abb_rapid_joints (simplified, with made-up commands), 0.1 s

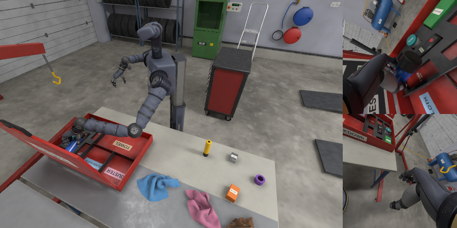R joints -20 66 16 144 59 -70 22, 365 -280 183, 0 0 -100, 92 39 0, 79, tips 15 -1 124, 21 94 126, 4 94 125, -13 95 122, -27 93 108. L joints 45 34 -33 76 45 -63 -26, 686 297 118, 19 25 -95, -79 61 0, 40, tips 15 -18 124, 20 -73 125, 4 -75 125, -12 -71 121, -28 -72 109. Torso joints 754. Base. Camera 238 1092 982, -19 -71 -67, -97 26 1
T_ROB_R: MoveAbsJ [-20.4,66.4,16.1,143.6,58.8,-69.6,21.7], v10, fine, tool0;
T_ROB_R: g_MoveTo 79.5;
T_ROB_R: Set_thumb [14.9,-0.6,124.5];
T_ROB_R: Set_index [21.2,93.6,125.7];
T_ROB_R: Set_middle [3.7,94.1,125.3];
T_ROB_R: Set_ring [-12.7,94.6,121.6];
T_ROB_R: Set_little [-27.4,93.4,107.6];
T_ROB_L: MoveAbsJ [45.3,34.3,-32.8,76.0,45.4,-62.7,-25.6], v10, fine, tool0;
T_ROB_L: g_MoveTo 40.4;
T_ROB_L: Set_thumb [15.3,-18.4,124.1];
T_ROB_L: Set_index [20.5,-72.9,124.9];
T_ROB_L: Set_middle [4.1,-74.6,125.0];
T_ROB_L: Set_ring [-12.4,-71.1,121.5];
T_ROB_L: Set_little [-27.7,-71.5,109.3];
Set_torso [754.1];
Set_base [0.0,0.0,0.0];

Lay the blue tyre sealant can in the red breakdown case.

T_ROB_R: MoveAbsJ [-20.6,66.3,16.4,143.6,58.8,-69.7,21.6], v20, fine, tool0;
T_ROB_R: g_MoveTo 79.6;
T_ROB_R: Set_thumb [15.0,-0.4,124.5];
T_ROB_R: Set_index [21.1,93.8,125.7];
T_ROB_R: Set_middle [3.8,93.8,125.3];
T_ROB_R: Set_ring [-12.6,94.8,121.6];
T_ROB_R: Set_little [-27.9,95.8,106.5];
T_ROB_L: MoveAbsJ [45.0,34.4,-32.8,76.5,45.1,-62.6,-25.3], v20, fine, tool0;
T_ROB_L: g_MoveTo 25.5;
T_ROB_L: Set_thumb [14.7,-46.4,116.1];
T_ROB_L: Set_index [19.5,-58.8,121.3];
T_ROB_L: Set_middle [4.6,-64.7,122.2];
T_ROB_L: Set_ring [-12.3,-67.4,120.6];
T_ROB_L: Set_little [-27.6,-71.4,109.3];
